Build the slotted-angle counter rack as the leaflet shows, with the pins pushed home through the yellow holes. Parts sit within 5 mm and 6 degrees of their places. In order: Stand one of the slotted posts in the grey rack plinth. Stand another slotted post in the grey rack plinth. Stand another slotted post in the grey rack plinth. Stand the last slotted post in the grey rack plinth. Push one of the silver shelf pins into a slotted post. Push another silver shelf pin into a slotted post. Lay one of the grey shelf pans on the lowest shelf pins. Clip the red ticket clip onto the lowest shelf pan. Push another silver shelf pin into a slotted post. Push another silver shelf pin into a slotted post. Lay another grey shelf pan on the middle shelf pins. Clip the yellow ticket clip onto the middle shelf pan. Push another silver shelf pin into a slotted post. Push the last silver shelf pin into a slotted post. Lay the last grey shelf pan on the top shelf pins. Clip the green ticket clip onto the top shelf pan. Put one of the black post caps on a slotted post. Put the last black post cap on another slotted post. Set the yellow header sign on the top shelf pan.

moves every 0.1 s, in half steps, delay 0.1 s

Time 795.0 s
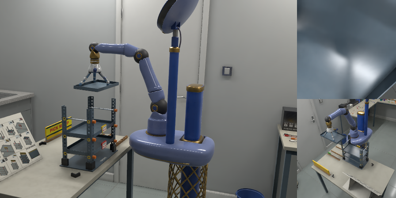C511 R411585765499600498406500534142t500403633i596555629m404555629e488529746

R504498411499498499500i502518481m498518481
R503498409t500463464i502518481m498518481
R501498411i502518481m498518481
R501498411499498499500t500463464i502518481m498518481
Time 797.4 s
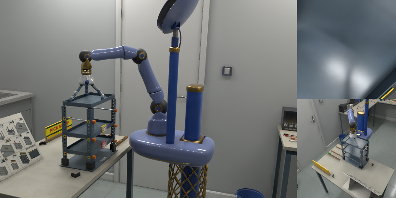C511 R412595696503600496405504531142t500404633i596555629m405555629e485529730

R501506501i502517482m498517482
R501506501t500463464i502517481m498517481
R500506500i502517482m497517482
R500506500t500463464i502517481m497517481
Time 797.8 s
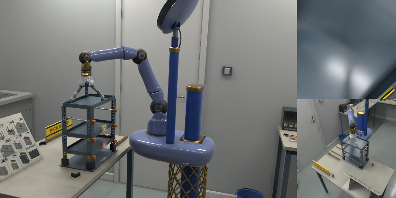C511 R412597696503600497405504531142t500404632i596555629m405555629e485529730

R500506500i502517482m497517482
R500506500t500463464i502517481m497517481
R503506500i502517481m497517481
Rt500463464i502517481m497517481
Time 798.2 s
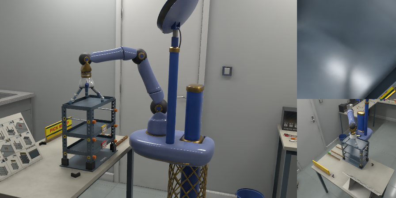C511 R412599696503600497405504531142t500403633i596555629m405555629e485529730

R500498500i502517481m497517481
Rt500463464i502517482m497517482
Ri502517481m497517481
Rt500463464i502517482m497517482
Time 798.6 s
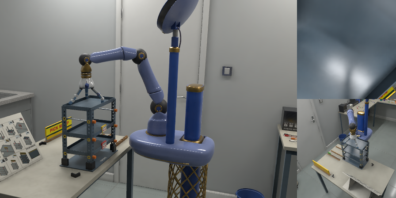C511 R412599696503600497405504531142t500404632i596555629m405555629e485529730

Ri502517481m497517481
R500504500t500463464i502517482m497517482
R500514500i502517481m497517481
R501522501t500463464i502517482m497516482
R501528501i502517481m497517481
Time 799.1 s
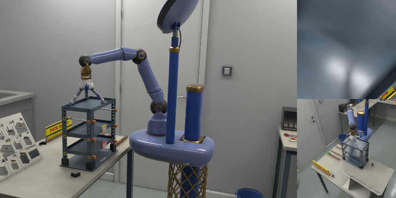C511 R412602696503600497405504531142t500404632i596555629m405555629e484529730

R500532500t500463464i502517482m497516482
R500532500i502517481m497517481
R500524500t500463464i502517482m497516482e493502507
R500516500i502517481m497517481e495502509
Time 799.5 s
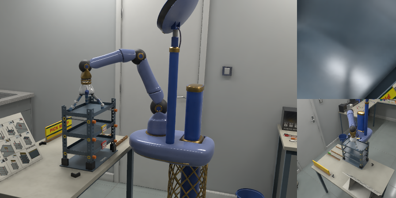C511 R412609696503600496405503531142t500403632i596555629m405555629e483530730

R500512503t500463464i502517482m497516482
R500508500i502517481m497516481
R500504500t500463464i502517482m497516482
R500502500i503517481m497517481
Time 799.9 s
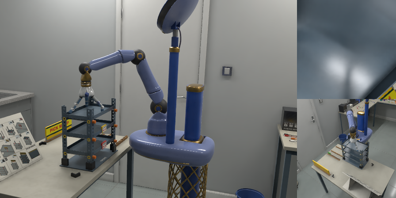C511 R412612696503600497405503531142t500403632i595555629m405555630e482530731

R500502500t500463464i503517482m497516482
R501502501i503517481m497517481
Rt500463464i503517482m497516482
Ri503517481m497517481
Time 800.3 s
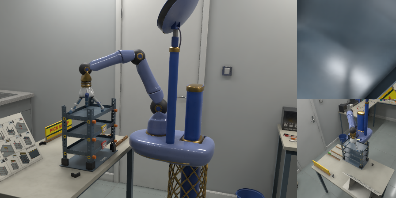C511 R412612696502600497405503531142t500403632i596555629m405555630e482530731

Rt500463464i503517482m497516482
Ri503517481m497516481
Rt500478486i498509493m501508493
R499500501t500494501i492498503m508498503
R499498501t500501506i489494507m511494507
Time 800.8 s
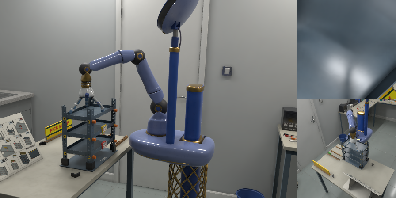C511 R412612696502600497405503531142t500403633i595555630m405555630e482530731

R499496501t500500503i489494507
R500492500t500505504i493495505m507495505
R501490499t500510505i493495504m507495504
R500486500t500521509i478487510m522487510
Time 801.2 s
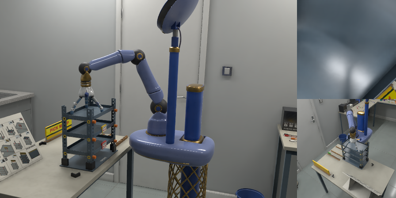C511 R412611696503600496405504531142t500404638i584549637m416549637e482530731

R500480500t500501500i499499501m501499501
R500478500t500501501i495497503m505497503
R500486500t500489495i509505496m491505496
hold
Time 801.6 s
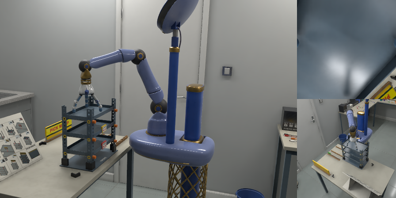C511 R412607696503600496405504531142t500412642i575544642m425544642e483530731

hold
hold
R503478503500500503500t500507505i499499501m501500501
R504454507502500504500t500514507i494496505m506496505
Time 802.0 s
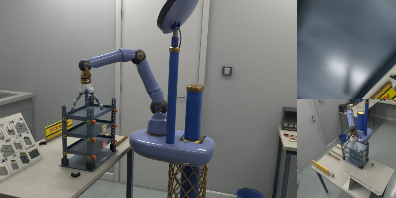C511 R412607696503600496405504531142t500406639i580546640m420546640e484529731

R506432520502500504500i491495507m509495507
R507420534502500504500t500510503i490495506m510494506
R508430556i489494503m511494503
R505446576i489494501m511494501
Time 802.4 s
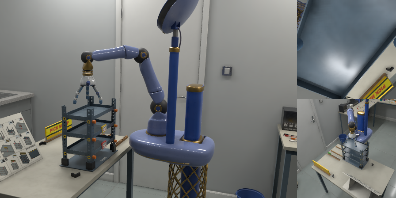C511 R413591702499600497405500531142t500421646i572541646m428541646e490527731

R500464591t500501500i490494500m510494500
R498478596t500503500i490494500m510494500
R493490595t500507500i490494500m510494500
R491500598t500511500i490494500m510494500
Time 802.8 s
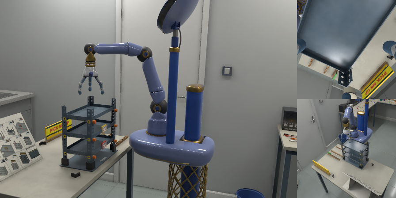C511 R413584719499600497405500531127t500423647i560535647m440535647e493526734

R488504601t500510500i490494500m510494500
R489502599501500501500t500509500i490494500m510494500
R491500598t500508500i490494500m510494500
R492502596t500508500i490494500m510494500
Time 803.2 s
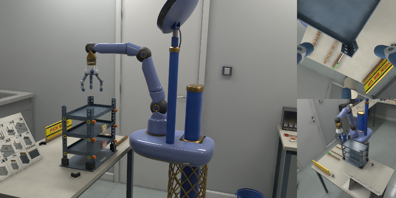C511 R410585744499600497405500531097t500437647i546527647m454527647e490527741

R493506598t500509500i490494500m510494500
R495512596t500510500i490494500m510494500
R500526593t500510500i489494500m510494500
R507540586t500509500i489494500m511494500
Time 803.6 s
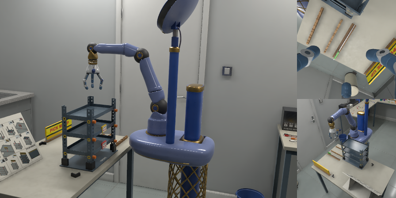C511 R409586763499600497405500531075t500447647i536521647m464521647e487529746

R513548583t500511500i494497500m509495500
R515552580t500512500i495497500m505498500
R517554579t500512500i497498500m503498500
R517554579t500512500
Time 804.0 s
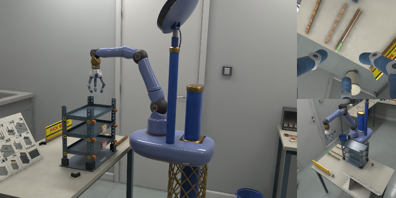C511 R411596781499600497405500531051t500460647i527516647m474515647e486532752

R515558574t500507498i489494496m511494496
R512568566t500502500i499500500m501500500
R510580545t500502500e494518533
R507592525
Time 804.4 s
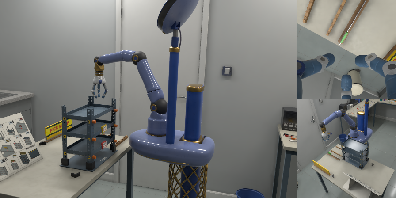C511 R414610798499600497405500531034t500470646i520512645m480512645e483535760

R503596508m497501501
R500596500
R499598499i501500500m499500500
R499596499
